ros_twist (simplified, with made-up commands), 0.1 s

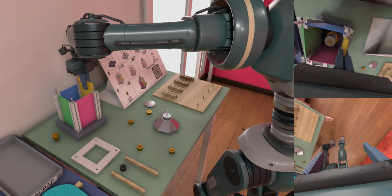R 357 -215 383, 0 0 -100, 0 -100 0, 110. L 342 618 157, 0 0 -100, 68 -74 0, 2. Base. Camera -458 493 614, 82 -12 -55, -15 -99 0

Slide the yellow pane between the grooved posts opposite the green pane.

right_twist: {linear: {x: 0.000, y: 0.000, z: 0.000}, angular: {x: 0.00, y: 0.00, z: 0.00}}
right_gripper: {position: 0.110}
left_twist: {linear: {x: 0.005, y: 0.004, z: -0.028}, angular: {x: 0.00, y: 0.00, z: 0.00}}
left_gripper: {position: 0.000}
cmd_vel: {linear: {x: 0.000, y: 0.000}, angular: {z: 0.00}}
